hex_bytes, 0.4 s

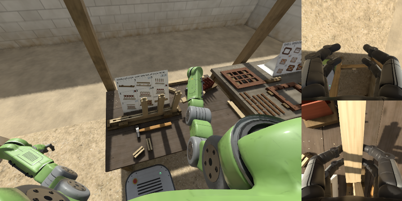R 330 679 551, 20 98 2, 32 -4 -95, 32, tips 18 -23 146, 18 26 146, -18 26 146, -18 -23 146. L -677 782 135, -14 99 5, -25 -9 97, 50, tips 18 33 147, 18 -33 146, -18 -33 146, -18 33 147. Base. Head -14 53. Camera 1539, 0 80 60, 100 0 0

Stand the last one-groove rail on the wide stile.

6035293F6857AD162BDCA8008008008008008008008008008008008008008008008008008009A7800800800800800800800800800800800800800800800800800
